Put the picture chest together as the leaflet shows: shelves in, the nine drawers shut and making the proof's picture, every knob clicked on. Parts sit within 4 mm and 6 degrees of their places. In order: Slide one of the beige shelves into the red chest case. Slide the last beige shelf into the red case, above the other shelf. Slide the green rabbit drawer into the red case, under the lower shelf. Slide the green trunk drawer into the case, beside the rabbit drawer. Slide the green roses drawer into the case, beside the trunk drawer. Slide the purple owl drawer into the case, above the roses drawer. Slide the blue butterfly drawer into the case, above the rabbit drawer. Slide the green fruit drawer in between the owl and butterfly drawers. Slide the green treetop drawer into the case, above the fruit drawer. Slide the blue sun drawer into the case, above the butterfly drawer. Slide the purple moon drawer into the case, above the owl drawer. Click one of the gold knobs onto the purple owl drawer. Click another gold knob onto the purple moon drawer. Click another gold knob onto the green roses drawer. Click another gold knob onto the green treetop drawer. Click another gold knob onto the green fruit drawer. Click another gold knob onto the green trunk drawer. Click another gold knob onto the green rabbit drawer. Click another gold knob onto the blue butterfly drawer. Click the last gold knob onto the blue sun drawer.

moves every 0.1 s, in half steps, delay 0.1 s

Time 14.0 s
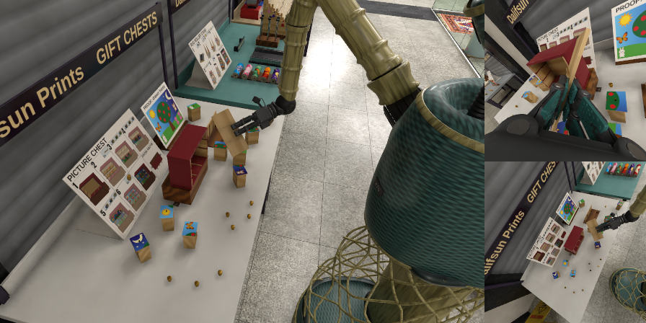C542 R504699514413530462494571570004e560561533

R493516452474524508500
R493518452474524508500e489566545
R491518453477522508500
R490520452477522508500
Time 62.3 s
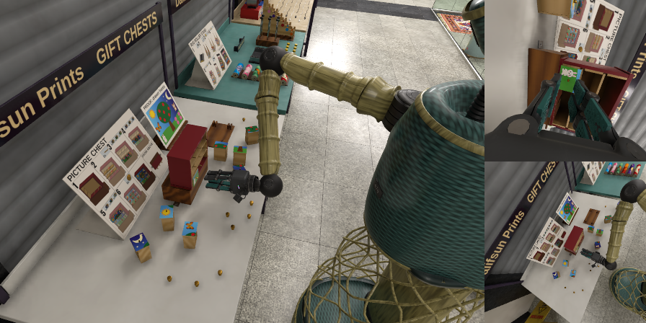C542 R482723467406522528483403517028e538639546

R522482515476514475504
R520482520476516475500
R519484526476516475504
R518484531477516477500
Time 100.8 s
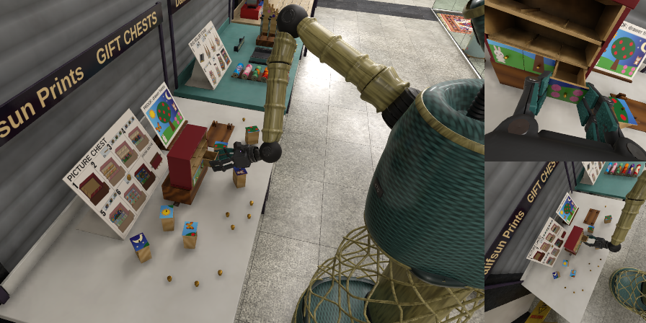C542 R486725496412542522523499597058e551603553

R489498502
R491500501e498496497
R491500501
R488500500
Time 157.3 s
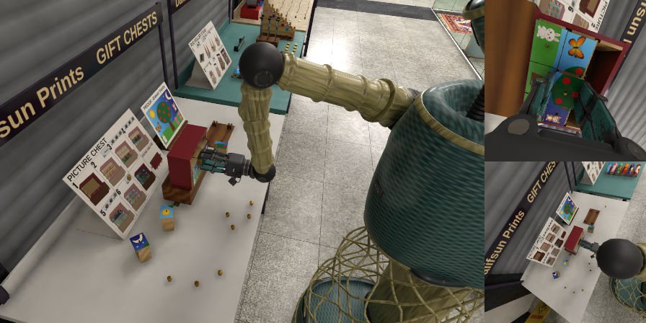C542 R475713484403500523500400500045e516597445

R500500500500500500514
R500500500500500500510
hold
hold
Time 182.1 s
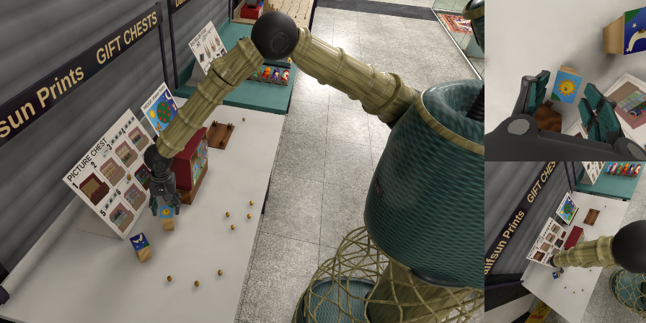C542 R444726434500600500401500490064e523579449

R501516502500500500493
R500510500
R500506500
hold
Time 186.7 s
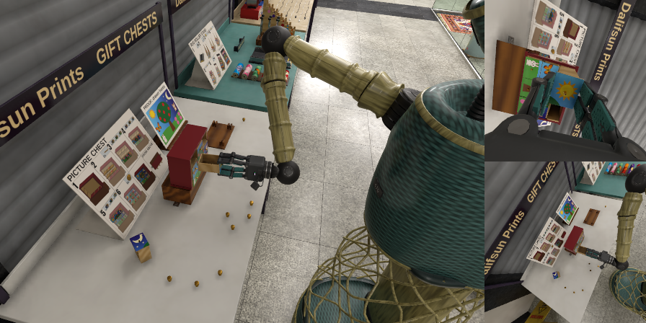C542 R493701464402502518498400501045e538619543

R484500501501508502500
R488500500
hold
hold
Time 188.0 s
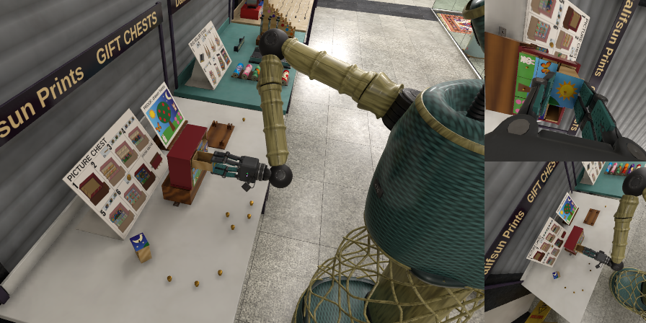C542 R487701465403500524500400500045e536621541

R491498501
R491498501
R490500499
R488500500
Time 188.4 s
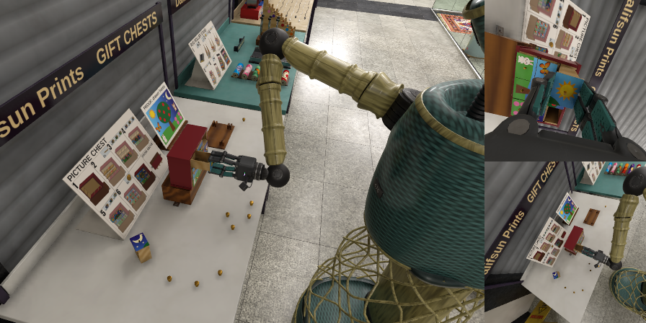C542 R484701466403499524500400500045e536620541

R489500502
R491500501
R491500501
R489500502
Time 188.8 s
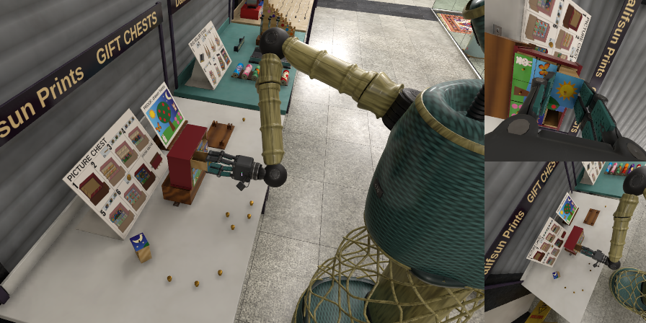C542 R482701466403500524500400500045e536620541

R489500502
R491500501
R491500501
R489500502
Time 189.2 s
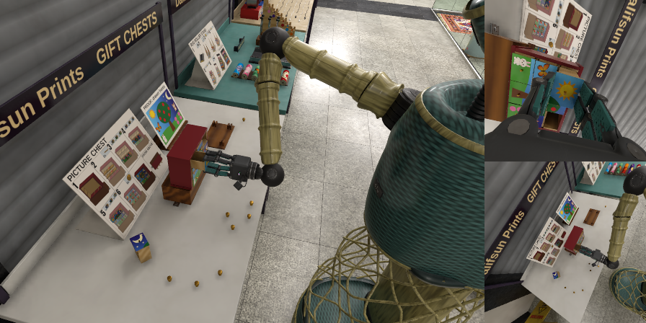C542 R480701467403500524500400500045e536620541

R489498502
R489498502
R491500501
R491500501
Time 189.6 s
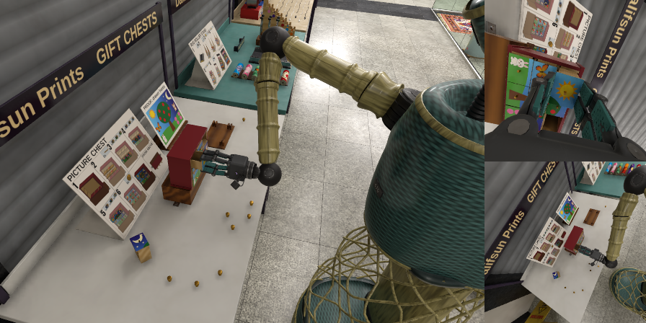C542 R478701467403500524500400500045e536619541

R490500499
R489498502
R489498502
R489500502
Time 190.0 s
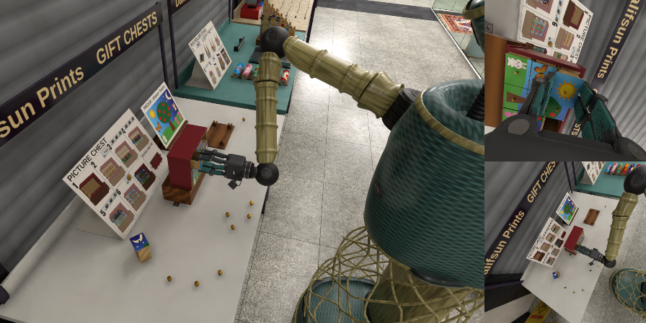C542 R475701468403500524500400500045e536619541

R491500501
R491500501
R491498501
R491498501
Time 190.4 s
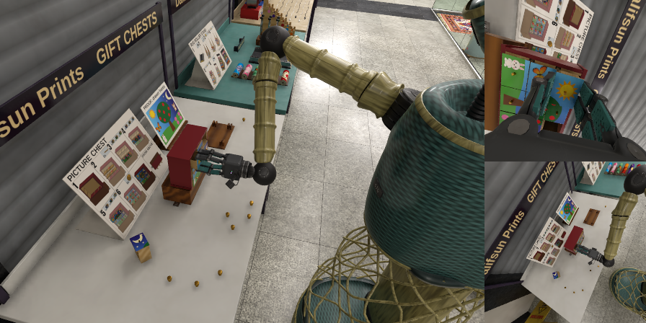C542 R473702468403500524500400500045e536619541

hold
R497500499
hold
hold
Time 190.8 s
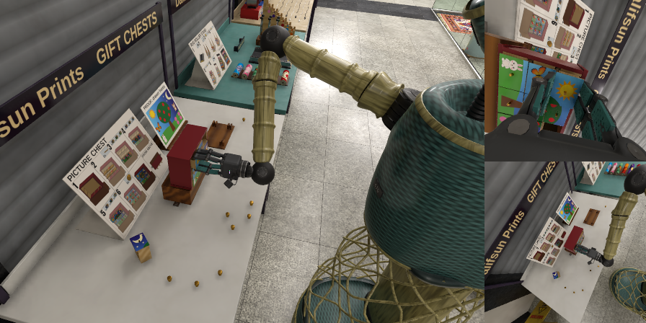C542 R472702469403500524500400500045e537618541

R502500499500500500514
R502500499500500500510
hold
hold
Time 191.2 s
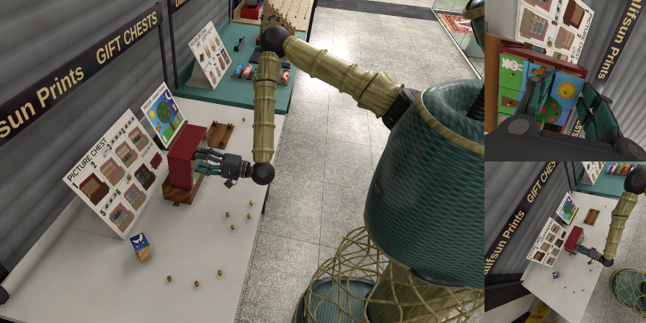C542 R472702469403500524500400500055e536618541

hold
R503498498
R508498497
R509500496
R511500498
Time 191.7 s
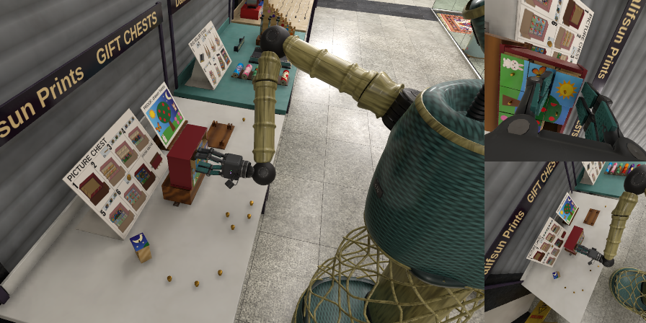C542 R473701468403500524500400500055e536618541

R511500498
R509500496
hold
hold
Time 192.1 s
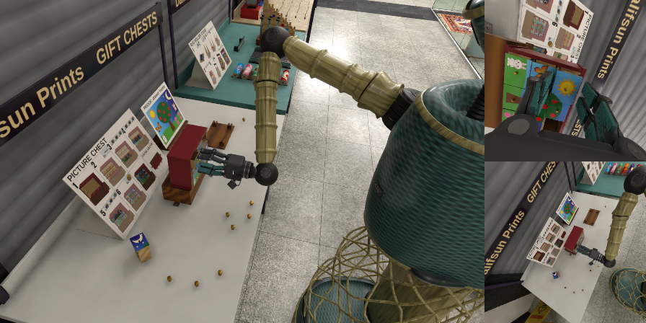C542 R475702468403500524500400500055e536619541

R500498500500500500465
hold
hold
hold
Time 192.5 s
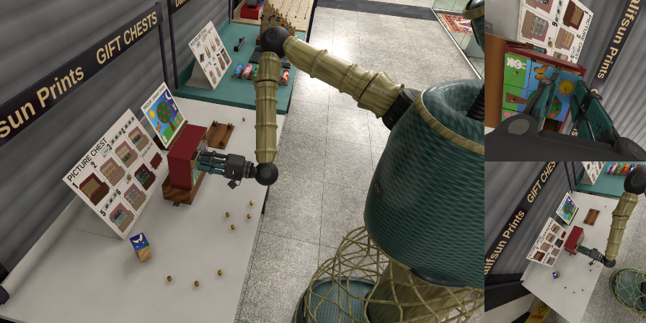C542 R475701468403500524500400500021e536619541

hold
R497500499
R493500500
R491500501
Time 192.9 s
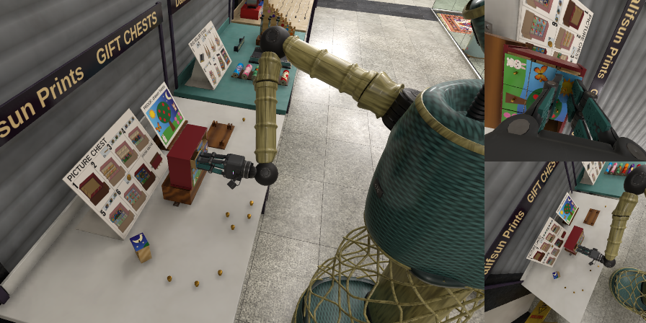C542 R474702468403500524500400500020e536619541

R489498502
R489498502
R491500501
R491500501
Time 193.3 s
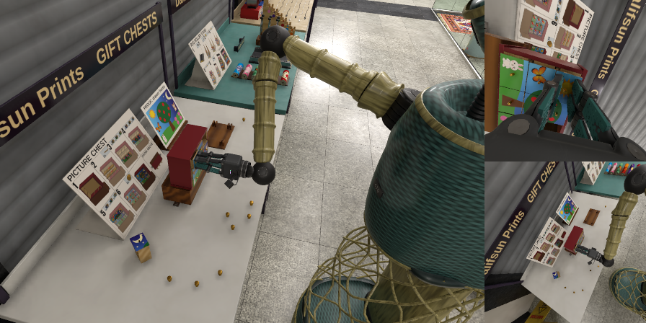C542 R472701469403500524500400500020e537618541

R491500501
R491498501
R493498500
R500500500
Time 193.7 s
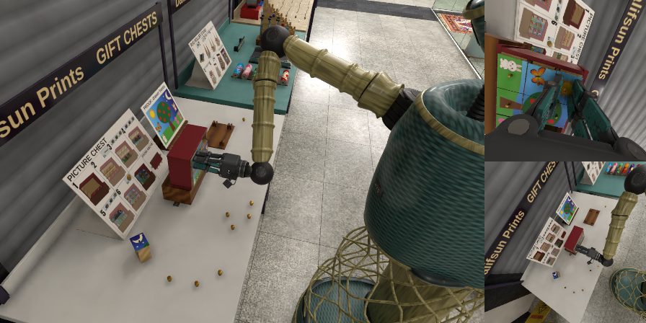C542 R471702469403500524500400500020e537618541

hold
hold
hold
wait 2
R522500490502500499500
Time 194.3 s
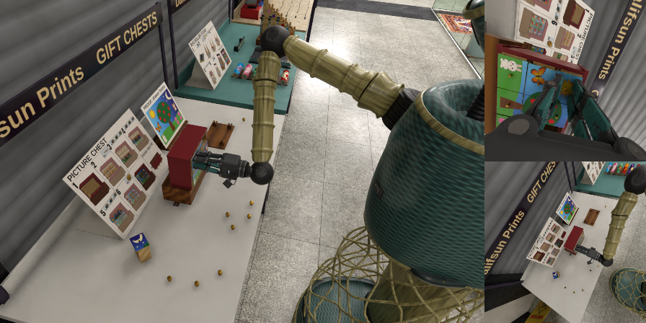C542 R471702469403500524500400500020e537618541

R541502475502502496509
R525514447505504489500
R495526420508504480513
R470532407511504473500
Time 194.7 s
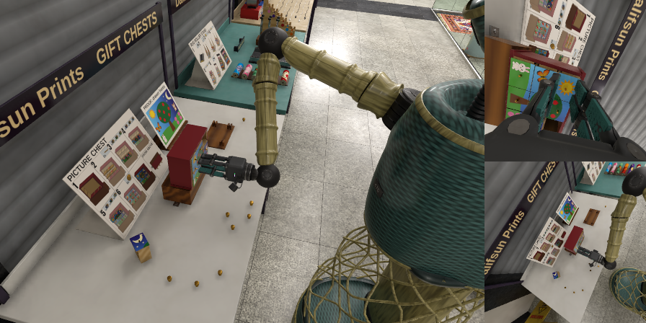C542 R476703463403503525496400498029e533619537

R456532412512506471506
R452528419512506468500
R451524425513504465505
R452518434512502463500
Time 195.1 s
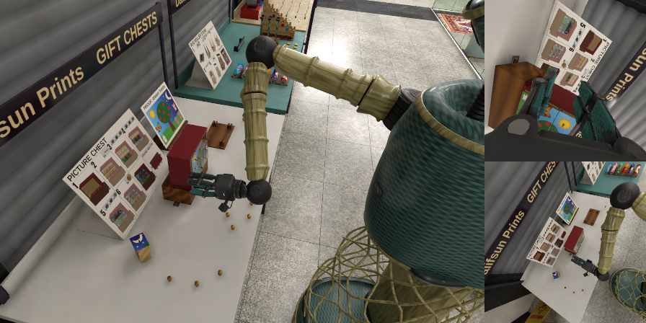C542 R467710444407521530475404489044e522621519

R454516442510500465505
R456514448507500464500
R458514454506500462505e489492464
R459510455506498462500
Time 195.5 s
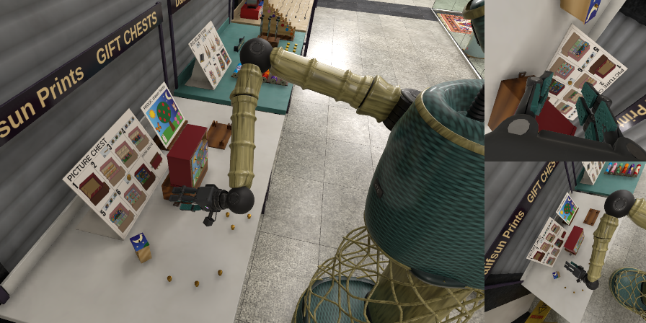C542 R457714431416542534450415482054e518618507

R463508458505496463500
R463506462503494465500
R464506464502494463500
R465506468500492464500
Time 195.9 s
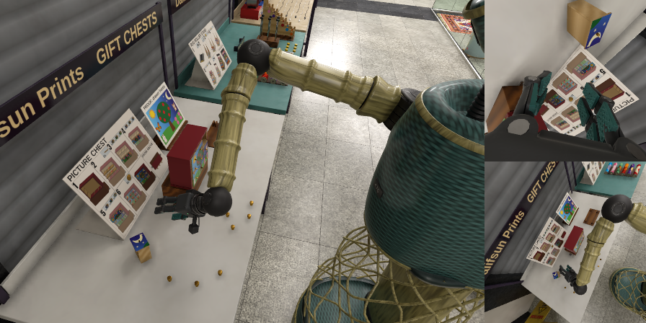C542 R449716423428560535431431478060e515616499

R466506467497490463504e495508489
R467506469496488464500
R469504470494486466500
R470504472494484468497
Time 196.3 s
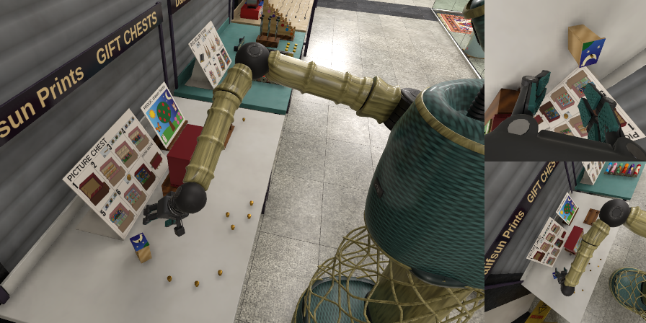C542 R440718415448580530415455472064e514617495

R471502474492484469500
R474502474490482471500
R476504475489482469500
R478504478490480471500
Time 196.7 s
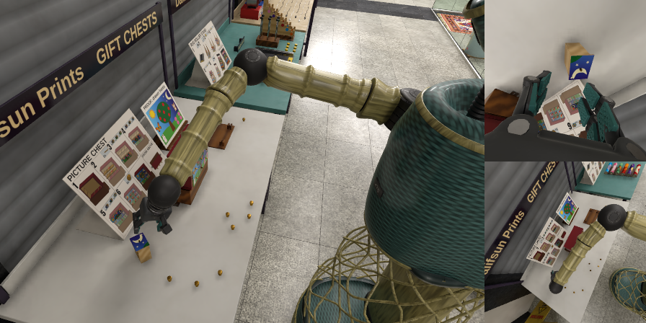C542 R434719409464591522410473465061e512621492

R478504478489480472500
R482506480487480473500
R485506481488478474500
R488506486488482479500
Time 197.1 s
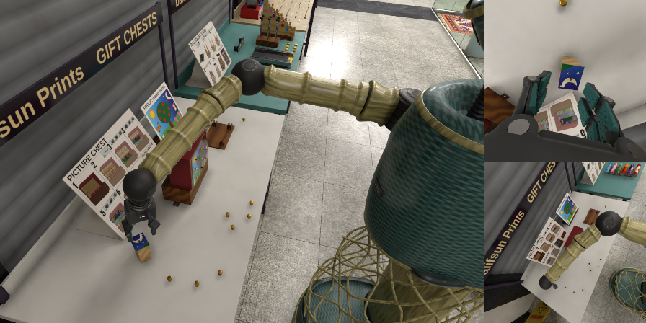C542 R429720404486599508413492451061e511629488

R493506490492486484500
R498508497495490489500
R499508498496494493500
R500506500
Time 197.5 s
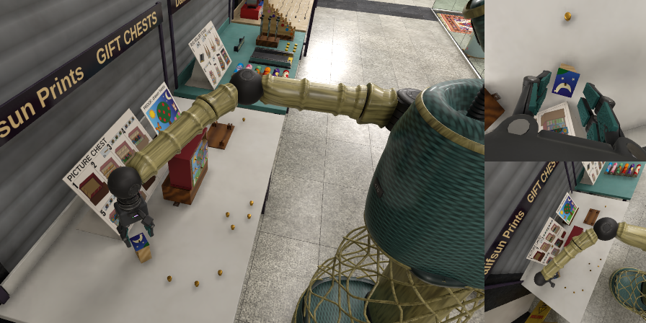C542 R427721401498600501418499442061e510635484

hold
hold
hold
R500510500500502500500
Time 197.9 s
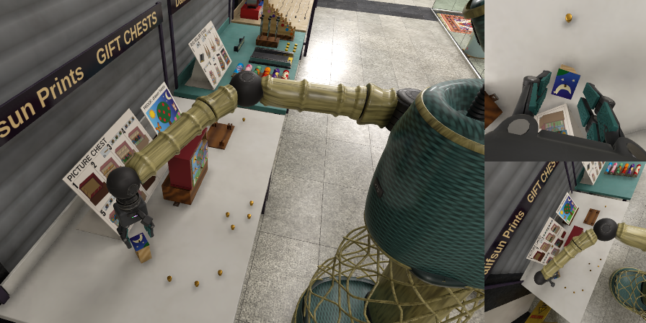C542 R427722401500600500419500441061e510636484

R500520500501504502503
R500528500501502502503
R500530500500500500497
R502524499
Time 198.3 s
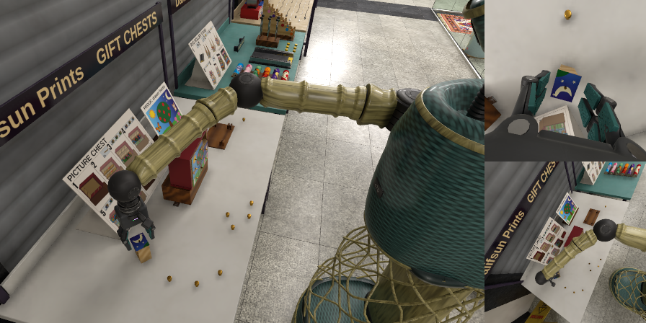C542 R427726402500600500418500442064e510637484

R499514498500500500493
R499508498
R502506499
hold
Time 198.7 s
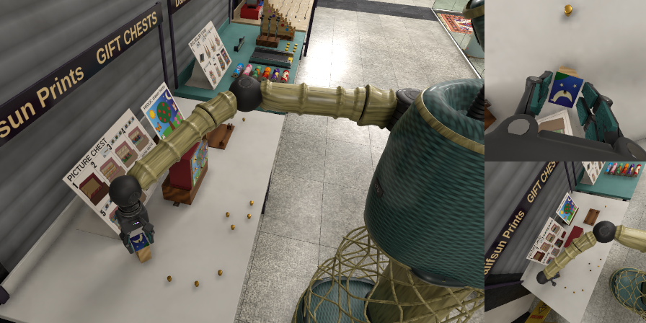C542 R427730401500600500418500442056e510640483

hold
R500498500500500500480
hold
hold
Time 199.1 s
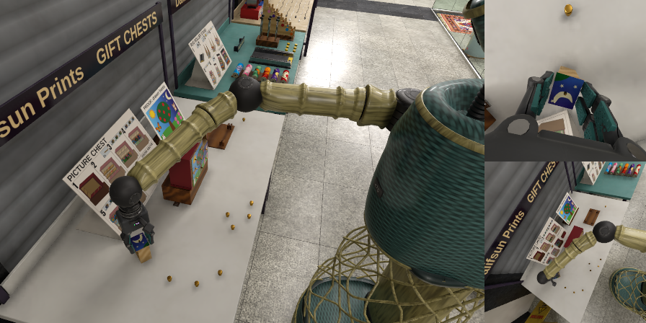C542 R427731402500600500418500442046e510640483

hold
hold
hold
R503476501501502502500
R507452500505502504500
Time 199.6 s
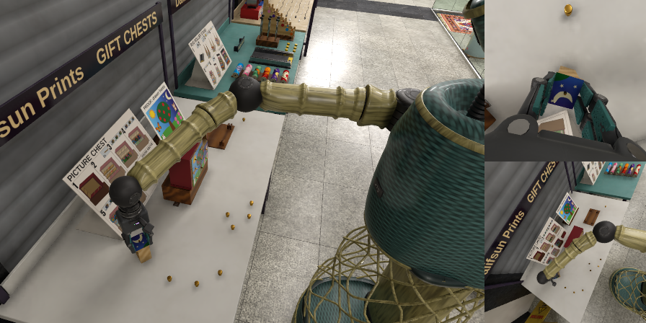C542 R427730401500600500418500442045e510640483

R523446499514504510500
R543458496525508517500e503446501
R555472497529512522500
R567484499527512523500
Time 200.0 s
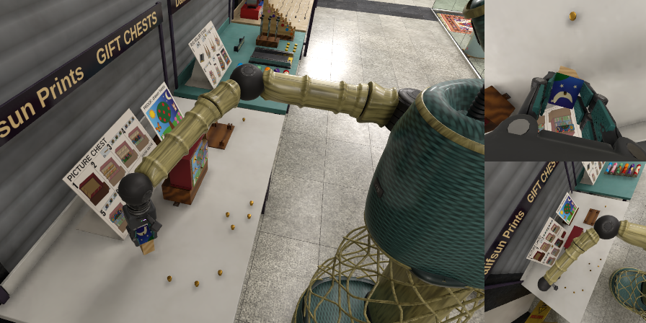C542 R434720401490599513416499446045e510630485

R570492504524510525500
R570494509522510526500
R572498515521510529500
R569498521520510530500
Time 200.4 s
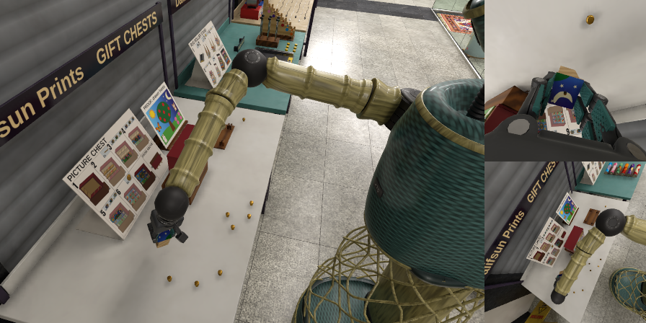C542 R449718403472591531413489452045e511618484

R567498525516510532500
R566498531512508533500
R563498538510508534500
R559494545509508535500
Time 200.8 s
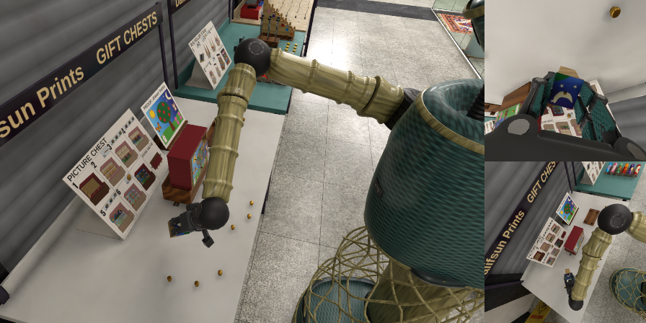C542 R464718409453577543415472456045e513609483

R556492552506506534500e506486513
R553492556503504537500
R552490564500502536500
R550488568498502537500
